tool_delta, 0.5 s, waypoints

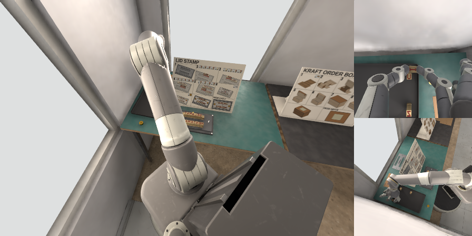R -224 593 798, -39 91 12, 28 -1 96, 15, tips 0 -21 175, 30 116 164, 0 17 178, -30 116 164. Base. Head -42 54. Camera 678, 0 81 59, 100 0 0

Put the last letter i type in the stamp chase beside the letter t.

R478422483475499551486t500510497i500485510m500486495r500485510 B500500500
